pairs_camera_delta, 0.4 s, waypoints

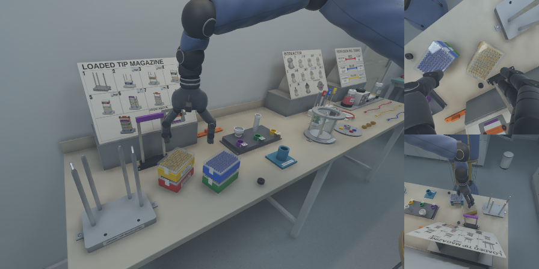R -45 9 683, -5 86 51, -100 -7 2, 124, tips 0 -74 177, 15 72 179, -15 72 178. Base. Camera 542, 4 -86 -50

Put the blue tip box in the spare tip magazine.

position x=+57 y=-1 z=+8 rotation rx=+0.8 ry=-16.0 rz=-9.4 grip=+20 thumb thumb_x=+0 thumb_y=-10 thumb_z=+0 index index_x=+0 index_y=+10 index_z=+0 middle middle_x=+0 middle_y=+11 middle_z=+0 | base forward=+0 left=+0 turn_left=+0.0
